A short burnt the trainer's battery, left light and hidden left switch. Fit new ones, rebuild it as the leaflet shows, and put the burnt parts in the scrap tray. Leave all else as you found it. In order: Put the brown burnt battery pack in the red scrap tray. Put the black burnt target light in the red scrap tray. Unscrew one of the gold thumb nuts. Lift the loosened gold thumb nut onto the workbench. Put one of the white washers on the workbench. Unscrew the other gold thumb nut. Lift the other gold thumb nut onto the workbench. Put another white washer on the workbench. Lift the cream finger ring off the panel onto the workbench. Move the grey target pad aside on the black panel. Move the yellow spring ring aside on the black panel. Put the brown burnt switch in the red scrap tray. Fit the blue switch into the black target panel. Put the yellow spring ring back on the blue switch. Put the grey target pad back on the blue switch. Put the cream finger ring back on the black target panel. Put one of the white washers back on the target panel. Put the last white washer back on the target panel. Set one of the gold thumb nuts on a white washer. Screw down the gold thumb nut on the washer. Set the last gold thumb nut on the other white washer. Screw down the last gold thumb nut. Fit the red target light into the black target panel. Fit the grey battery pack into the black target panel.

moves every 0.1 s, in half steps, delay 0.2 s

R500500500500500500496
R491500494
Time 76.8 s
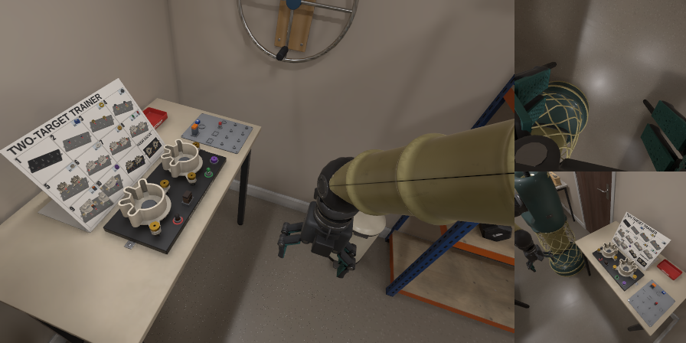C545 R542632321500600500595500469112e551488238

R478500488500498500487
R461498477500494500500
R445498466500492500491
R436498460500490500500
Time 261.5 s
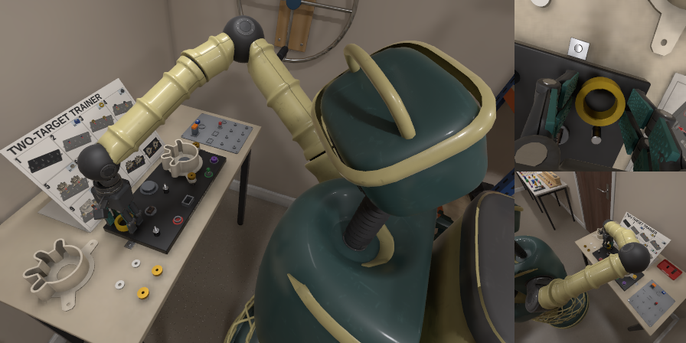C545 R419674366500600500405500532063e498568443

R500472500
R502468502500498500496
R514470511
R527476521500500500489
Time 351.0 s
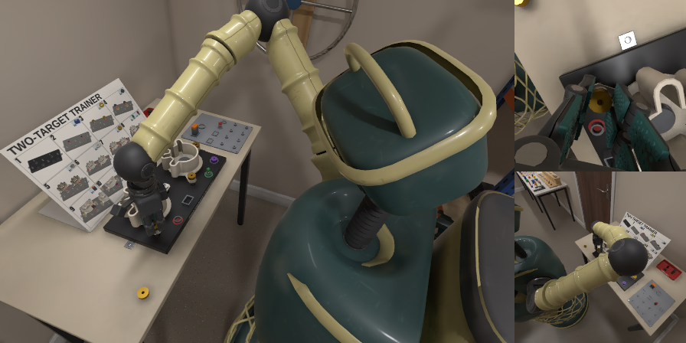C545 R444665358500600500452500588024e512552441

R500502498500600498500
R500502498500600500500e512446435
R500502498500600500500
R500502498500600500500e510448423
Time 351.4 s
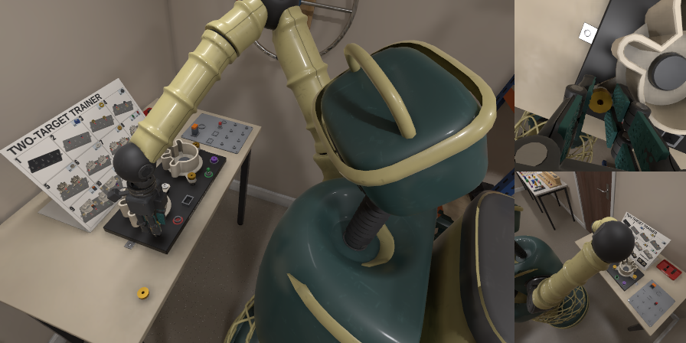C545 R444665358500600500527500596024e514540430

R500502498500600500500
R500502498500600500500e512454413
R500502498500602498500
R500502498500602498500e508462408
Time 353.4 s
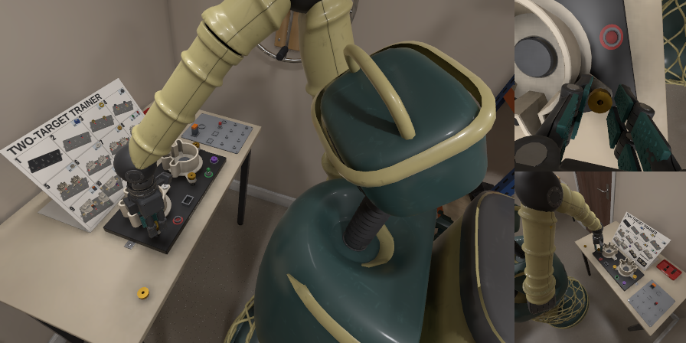C545 R444665358500600500568500427030e521516375

R498500500500442500500e492512555
R500500498500426500500e493518574
R502500500500410500500
R500500500500402500500e490532590
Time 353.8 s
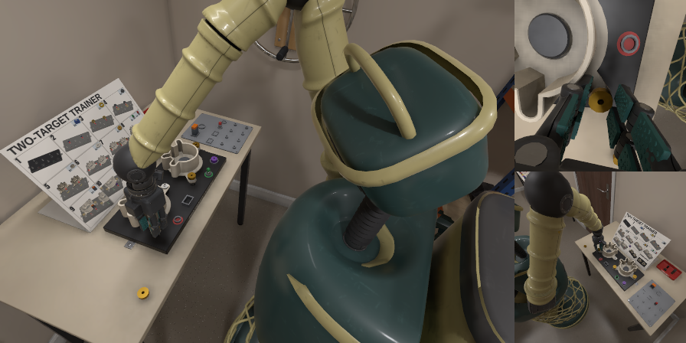C545 R444665358500600500594500466030e520519388

R500500500500402500500e487536593
R500502500500404500500e488540589
R500502500500404500500
R500500500500402500500e487548583
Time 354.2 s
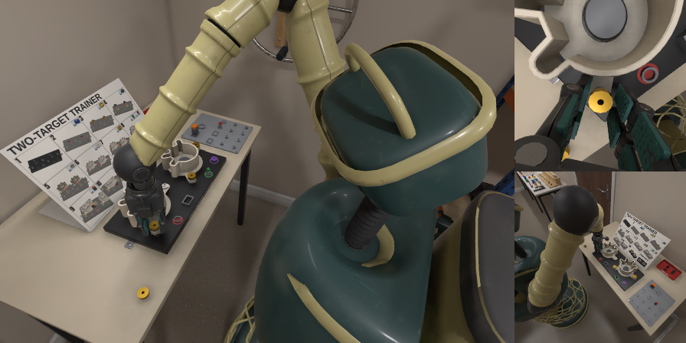C545 R444665358500600500595500531030e518524403

R500500498500402500500e486552581
R500502500500402500500e485554574
R500500500500402500500e486554569
R500500500500402500500e487554563
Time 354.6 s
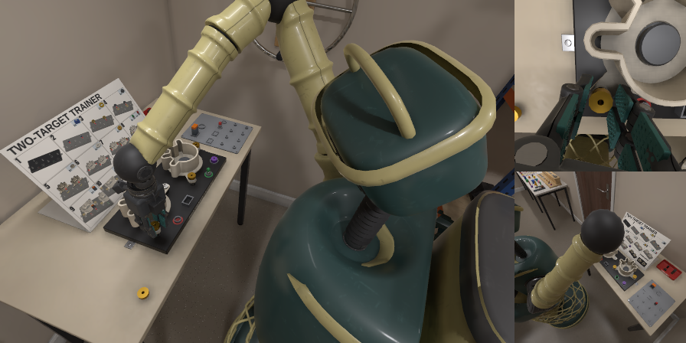C545 R444665358500600500547500588030e516534422

R500500500500404500500e488554557
R500500498500404500500
R500500498500402500500e488554547
R500500500500402500500
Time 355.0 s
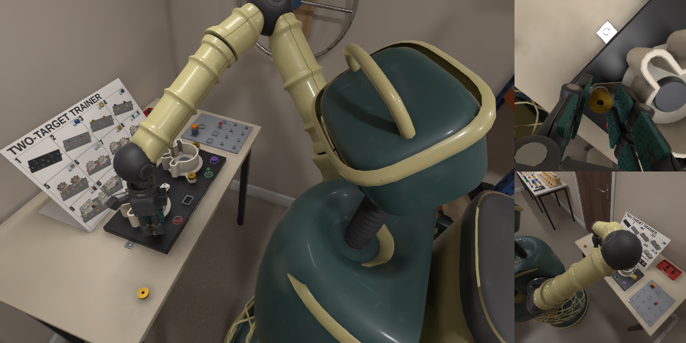C545 R444665358500600500474500597030e513546436

R500502502500402500500e487552540
R500500498500402500500e487552538
R496502497500402500500
R494504497500400500500e486552530
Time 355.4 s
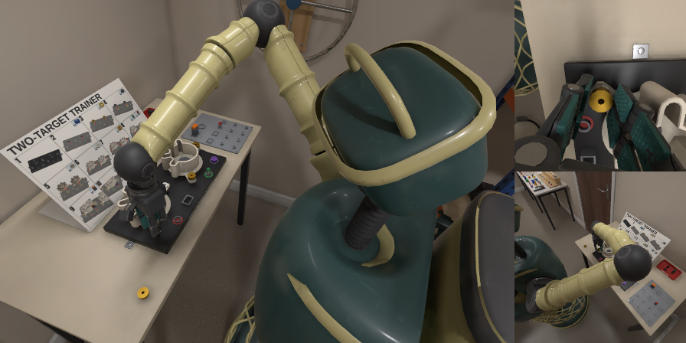C545 R445665359500600500415500553030e510558446

R498502500500400498500
R502500500500402498500e489546527
R500500498500402500500
R500502498500402500500e492544523
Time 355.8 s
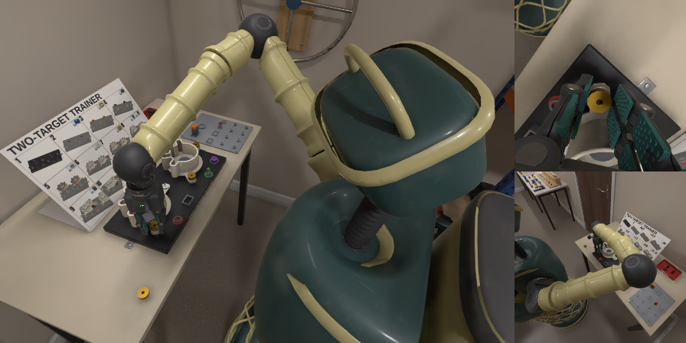C545 R444665358500600500405500470030e507571454

R502500500500402500500
R500500500500402500500e493540519
R500500498500402500500
R500502500500402498500e491538515
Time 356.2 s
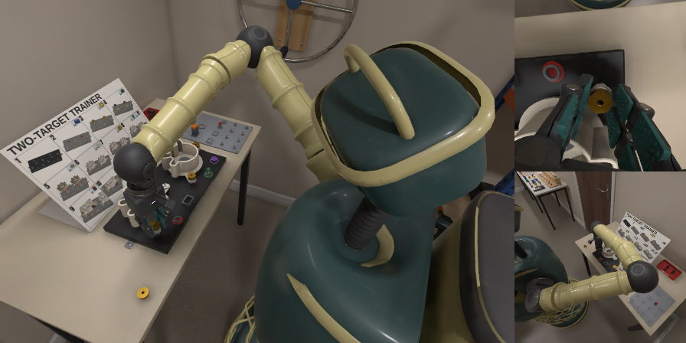C545 R444665359500600500443500418030e506577457

R500500500500402500500
R500500500500402500500e492540513
R500500498500404500500
R498502500500418500500
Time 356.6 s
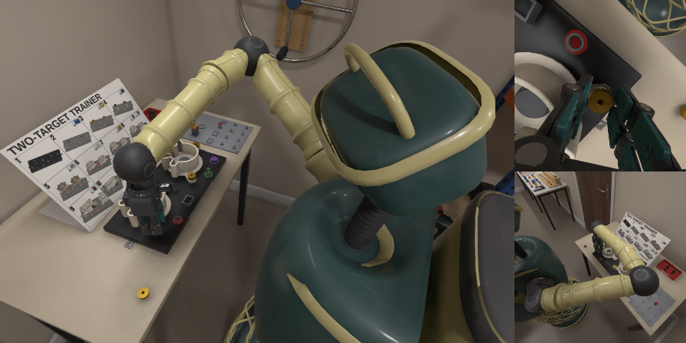C545 R444665358500600500515500401030e504585460

R500500500500438500500e495522505
R500498498500466500500
hold
hold
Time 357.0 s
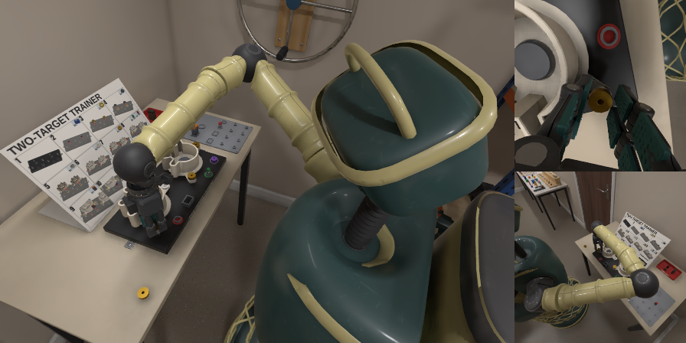C545 R444665358500600500565500424030e503592462

R500500500
R500500500500500500470
R500500500
hold
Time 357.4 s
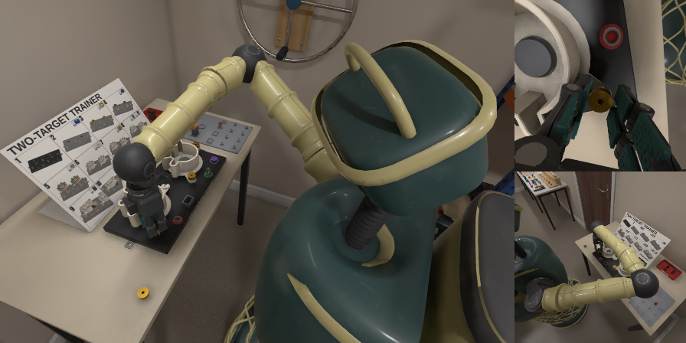C545 R444665358500600500566500425030e503592462

hold
R500500500500502500500
R500502500500516500500
R500502500500532500500
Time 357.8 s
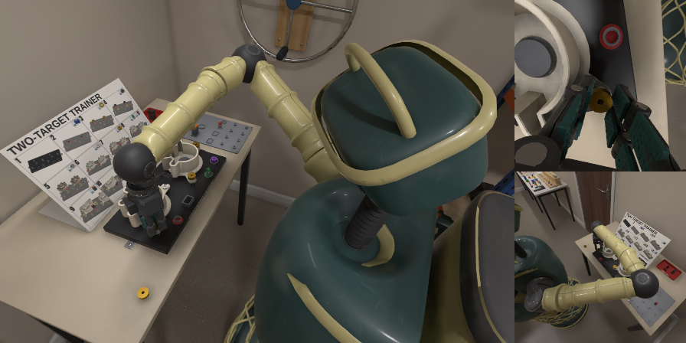C545 R444665358500600500566500425025e503592462

R500502500500544500500e503488496
R500502500500556500500
R500502500500576500500e503480492
R500502500500592500500
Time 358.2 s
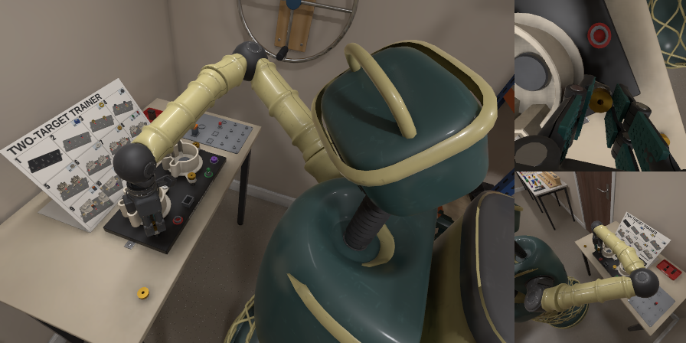C545 R444665358500600500544500410025e503590462

R500502500500598500500e506466487
R500502498500598500500
R500502498500598500500e505466485
R500502498500598500500
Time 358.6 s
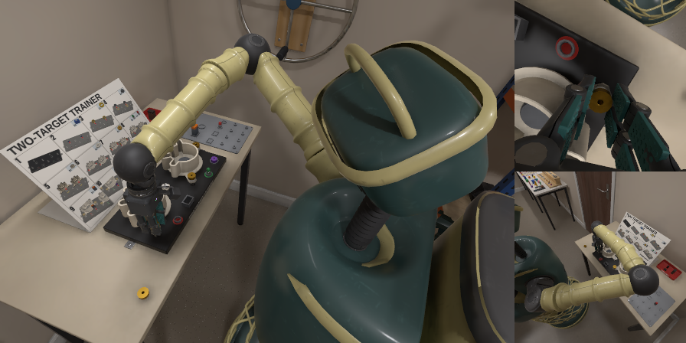C545 R444665358500600500476500403025e505584460

R500502498500598500500e507464483
R500502498500598500500
R500502498500598500500e507460481
R500502498500598500500
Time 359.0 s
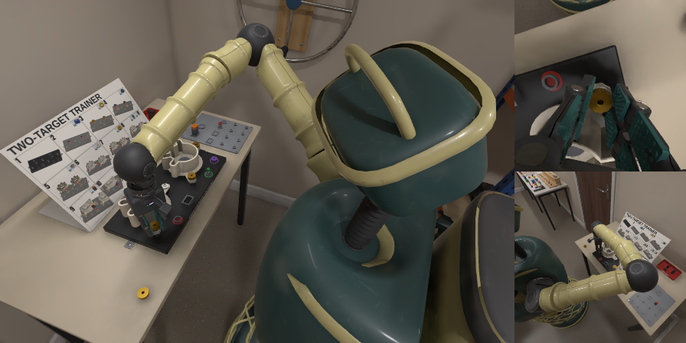C545 R444665359500600500416500446025e507575456

R500502498500598500500e508458477
R500502498500600500500
R500500498500598500500e508454469
R500500498500598500500
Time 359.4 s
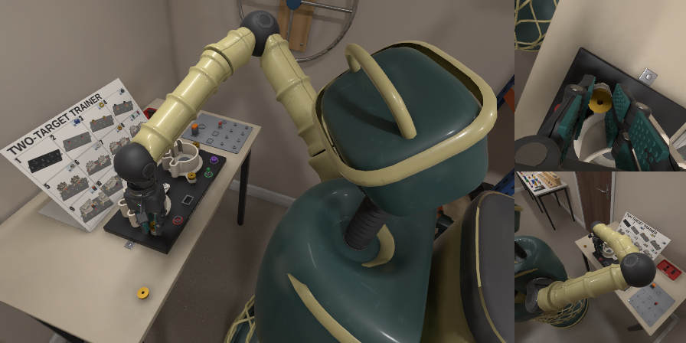C545 R444665359500600500402500519025e509566451

R500500498500598500500e509454463
R498500498500598498500
R498500498500598498500e508450457
R500500498500598500500
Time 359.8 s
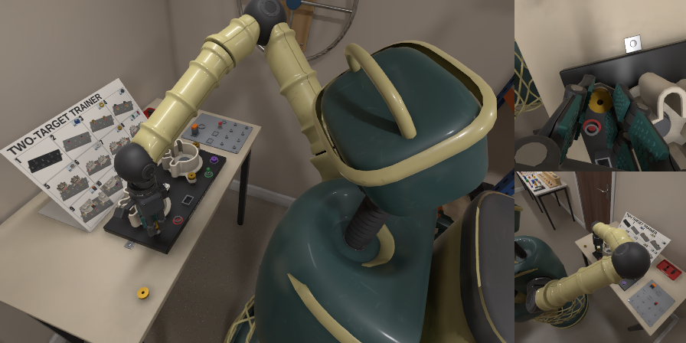C545 R444665359500600500441500581025e511555444

R500500498500598500500e511448447
R498500498500598500500e510450443
R498500498500598500500e511448439
R498500498500598500500
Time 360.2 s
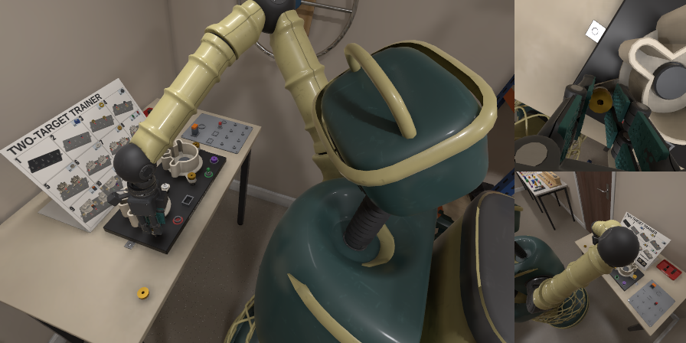C545 R444666358500600500513500599025e513544434

R498500498500598500500e511448427
R498500500502598500500e512454423
R498500500502598500500
R498500500502598500500e510456410
